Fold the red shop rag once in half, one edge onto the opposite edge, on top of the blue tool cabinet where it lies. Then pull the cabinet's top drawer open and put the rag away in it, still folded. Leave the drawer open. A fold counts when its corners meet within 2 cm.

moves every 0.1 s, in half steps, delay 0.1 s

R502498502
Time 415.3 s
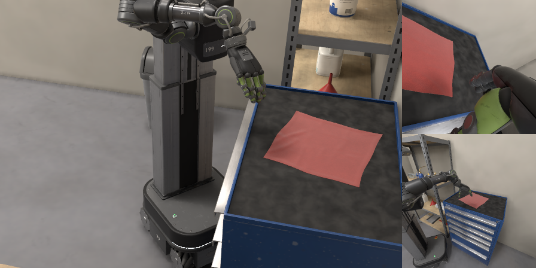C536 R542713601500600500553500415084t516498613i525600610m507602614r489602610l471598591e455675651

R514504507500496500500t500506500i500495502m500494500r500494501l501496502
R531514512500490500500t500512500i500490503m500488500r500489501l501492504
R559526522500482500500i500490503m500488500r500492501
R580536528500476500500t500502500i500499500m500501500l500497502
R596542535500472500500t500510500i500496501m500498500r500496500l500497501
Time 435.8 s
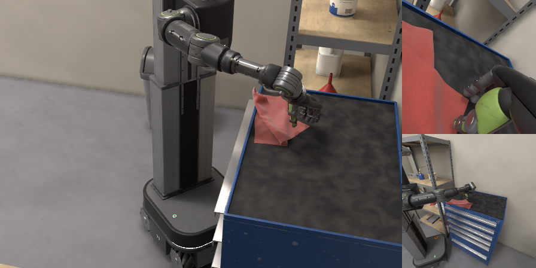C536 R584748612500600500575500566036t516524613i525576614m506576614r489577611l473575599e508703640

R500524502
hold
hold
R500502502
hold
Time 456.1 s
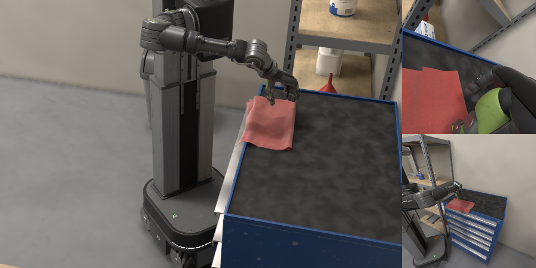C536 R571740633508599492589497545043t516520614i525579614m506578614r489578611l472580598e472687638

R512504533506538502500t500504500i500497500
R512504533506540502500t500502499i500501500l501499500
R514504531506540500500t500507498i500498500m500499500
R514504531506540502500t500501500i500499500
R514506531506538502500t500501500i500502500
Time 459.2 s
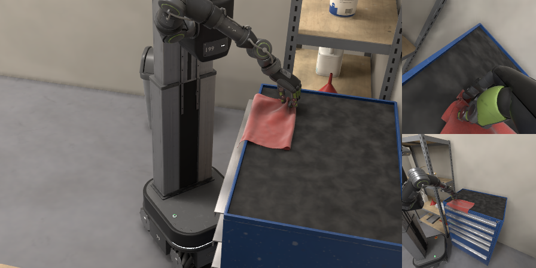C536 R580751648501600500598499479009t516539614i524568614m506560615r489560612l473578598e488666652

R508502499t501507499i500496500m500494500r500494500
Rt501507498i501495499m500494500r500494500
Ri501495499m500494500r500494499
Rt500503499i500497499m500497499
Ri500498500m500499499
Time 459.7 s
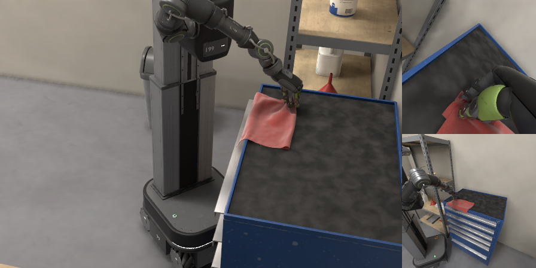C536 R581751647501600500598499479001t516541614i525561612m507555616r489552611l473578598e489666652

Ri500498500
Rt500503499i500499500
Ri500497499
Ri500495498
Ri500495498
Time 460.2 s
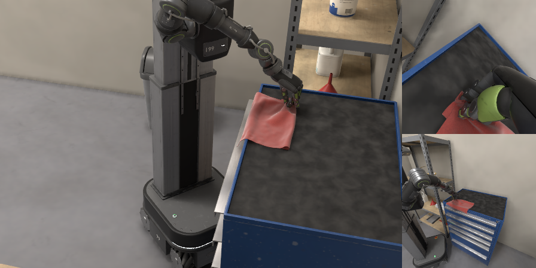C536 R581751647501600500598499479000t516540614i525558612m507556615r489551611l472579598e489666652

R502494502i500494498
R504488502t501507498i500498499m500497499l500499500
R506480500t502512497i499497499m500496499
R506478500t502517495i499496499m499494498
R506478500t502517495l499498500
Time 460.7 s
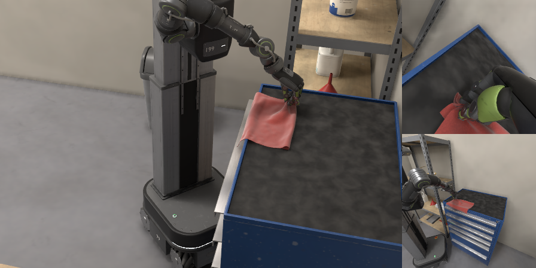C536 R582748647501600500598499479000t515540614i525555611m507555615r489551611l473575599e488666651

R504480500t503517494i499494498
Rl499498500
R502494502l500498500
Rl500498500
Rl500499500
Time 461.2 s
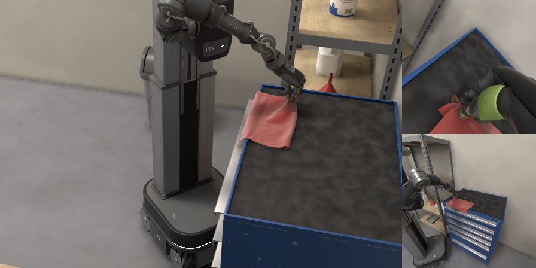C536 R583746647501600500598499479000t515541614i526556611m506555615r489551611l473568599e487667651

R500498502l499498500
hold
Rl500499500
Rl500499500
R500506502l500499500
